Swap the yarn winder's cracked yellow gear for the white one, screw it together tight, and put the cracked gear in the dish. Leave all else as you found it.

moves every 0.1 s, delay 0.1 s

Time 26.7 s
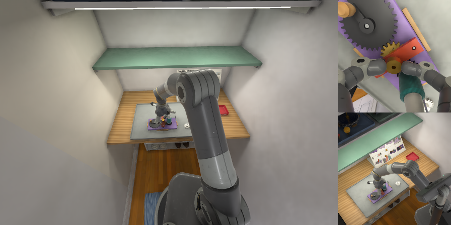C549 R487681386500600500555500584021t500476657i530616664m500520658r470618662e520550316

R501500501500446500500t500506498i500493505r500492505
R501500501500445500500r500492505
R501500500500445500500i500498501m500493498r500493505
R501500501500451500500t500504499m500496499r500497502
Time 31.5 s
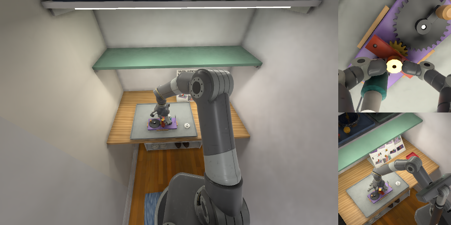C549 R487680386500600500434500575022t500476658i530610669m500521659r470610669e531551320

Rt500495500m500503499
Rt500497500
R500500500i500507495m500503501r500505496
R500500500500503500500i500510493
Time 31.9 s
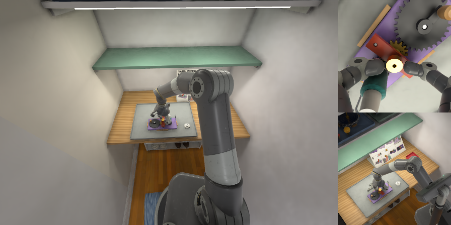C549 R487680386500600500434500575029t500471658i530611668m500524658r470611668e531551320

R500500500500509500500i500510492r500505496
R500500500500519500500i500507494m500501501r500512490
R500500500500536500500
R500500500500549500500i500503497
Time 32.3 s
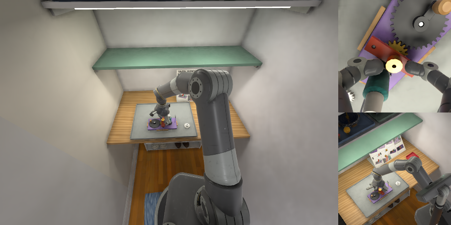C549 R488681386500600500452500588032t500471658i530622659m500526660r470617664e528551319

R500499500500554500500r500505496
R500499499500554500500t500506500m500495500r500503497e488498494
R500500499500554500500t500505500
R500500500500547500500t500505500m500495500r500502498
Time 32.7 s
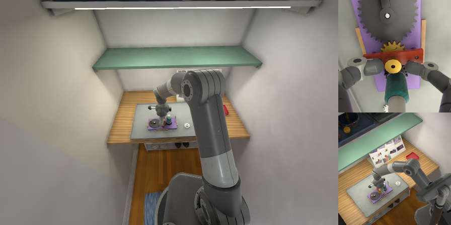C549 R487680386500600500531500595028t500473658i530624657m500524660r470623658e522550316

R499500500500529500500t500499500m500499500r500501499
R500500500500510500500t500501499i500497503m500497498r500497503
R501500500500496500500t500503497i500494505m500494496r500493506
R501500500500482500500t500505497i500493506m500492496r500493506
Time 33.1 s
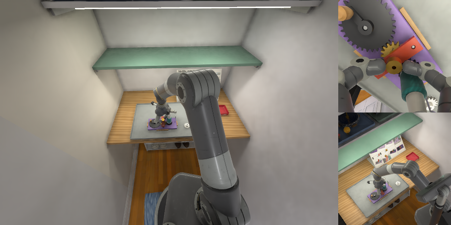C549 R487680386500600500564500577024t500474658i530624657m500522660r470624657e520550315

R500500500500463500500t500506498i500492506m500492497r500492506
R500499500500450500500i500492506r500492506
R500499500500446500500i500492506r500492506
R501500500500446500500i500492505m500492497r500492505
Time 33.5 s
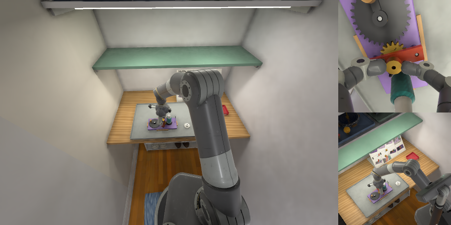C549 R487680386500600500519500598021t500475657i530615664m500520659r470615665e523550317

R501500500500446500500i500492505m500493497r500492505
R501500500500453500500t500503499i500497502m500496499r500497502
R501500500500470500500t500501500i500504498m500499500r500504498
Rt500499500m500501500r500506497
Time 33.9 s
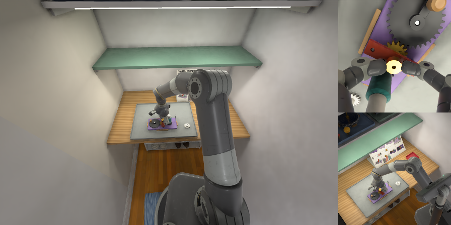C549 R487680386500600500443500582021t500476657i530606670m500520659r470606671e530551320

R501500500500505500500t500497500i500504497m500502500
R500500501500519500500t500496500m500503500
R500500500500537501500t500496500i500501499m500503499r500503498
R500500500500550501500i500504498m500503500r500505496
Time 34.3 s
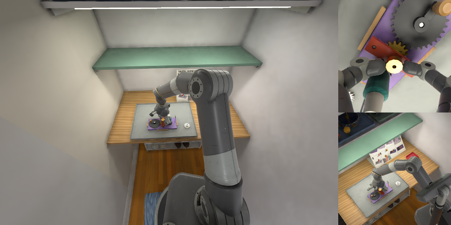C549 R487680386500600500445500584026t500473658i530611667m500523660r470610669e529551320

R500499500500554500500i500508494m500503500r500509493
R499499500500554500500t500502500i500511491m500501501r500513489
R500500500500554500500t500505499i500507494m500497499r500511491
R501500500500547500500t500506501i500508493m500496501r500509492
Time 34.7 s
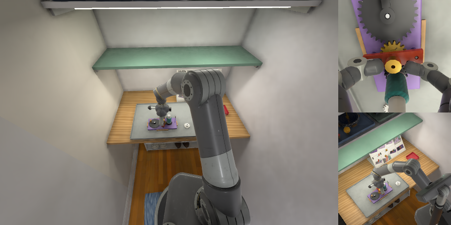C549 R487680386500600500522500598031t500471657i530617664m500526659r470616665e523550317

R500500500500529500500t500501500m500499500
Rt500501499i500502498m500498499r500502498
R500500501500496500500t500503498i500497502m500495497r500497502
R501500500500481500500t500505498i500493506m500493497r500493505
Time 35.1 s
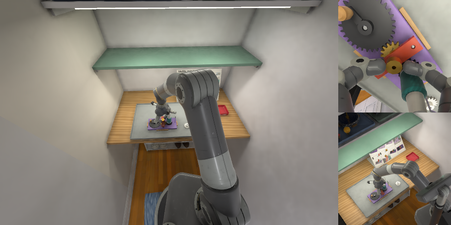C549 R487680386500600500564500577025t500474658i530622660m500523659r470621660e519550315

R501500500500463500500i500492506r500492506
R501500500500450500500t500506498i500494504m500494498r500495504
R501500500500446500500i500495503m500494498r500498501
R501500500500446500500t500506498i500493504m500493498
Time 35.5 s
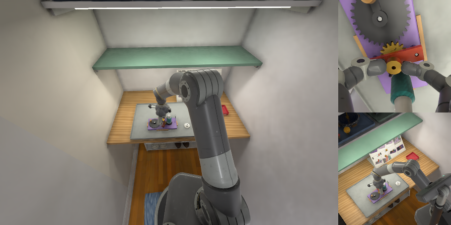C549 R487680386500600500509500600021t500476657i530611668m500520658r470608670e525550318

R502500500500446500500t500506498i500492505e520503509
R502500501500453500500t500504499i500496502m500496499r500502498
R502500501500470500500t500500499i500503498m500499500
R501500501t500498500i500506497m500501500r500505497
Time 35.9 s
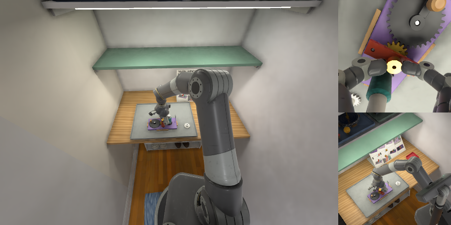C549 R487681386500600500444500583020t500477657i530604672m500520659r470603673e530551320

R501500501499504500500t500497500i500505497m500502500
R501500500499519500500t500496500m500503499
R500500500500537500500i500501499m500503499
R499500499500549500500i500504497
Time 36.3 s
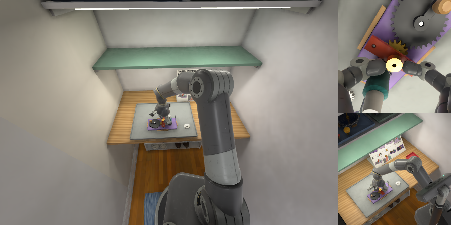C549 R487680386500600500446500584025t500474657i530608670m500522659r470607671e530551320

R499500500500554500500i500507495m500502501r500508494
R500500500500554500500t500505501i500518486m500497502r500517486
R500500500500554500500m500497502r500516487
R500500500501547500500t500501501m500500501
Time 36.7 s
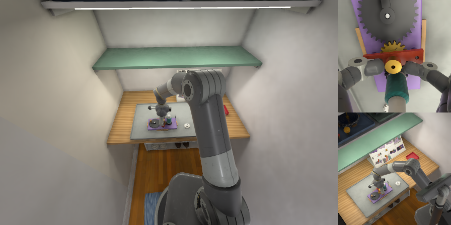C549 R487681386500600500532500595027t500474658i530614666m500524660r470615665e521550316

R500499500501529500500t500501499i500505495m500499499r500506494
R501499500500511500500t500503498i500499501m500496498r500500499
R501500500500496500500t500506497i500494505m500492496r500496504
R501500500500481500500i500492506r500494505
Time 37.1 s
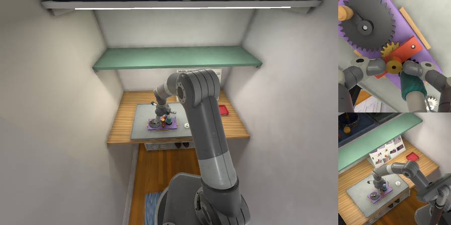C549 R487680386500600500564500577024t500475658i530621661m500522659r470619662e519550315

R501500501500463500500t500507497i500491507m500493497r500494504
R500500501500450500500i500492506r500494504
R501500501500446500500i500492505r500495504
R501500501500445500500t500506498i500496502r500493504
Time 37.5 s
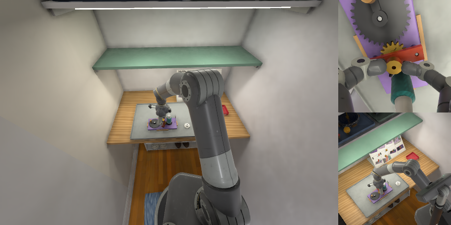C549 R487681386500600500509500600021t500476657i530611668m500520658r470610668e525550318

R501500501500445500500i500499501r500493504
R501499500500453500500i500495503r500495503
R501497500500471500500r500495503
R500497500499486500500t500505498i500497502m500494498r500495502
